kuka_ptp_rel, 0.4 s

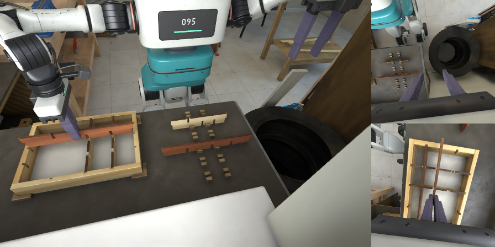R joints 119 78 -109 111 -81 97 -56, 388 -400 96, 0 0 -100, 100 -3 0, 5. L joints 141 48 -108 93 -56 109 -134, 403 271 298, 1 0 -100, -1 100 0, 63. Torso joints 257. Base. Camera 823 -205 576, -63 21 -75, 26 96 5

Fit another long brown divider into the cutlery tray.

R: PTP_REL {A1 -1.09, A2 0.23, A3 -0.38, A4 0.25, A5 -0.78, A6 -1.25, A7 -0.08}
R: GRIP(0.3)
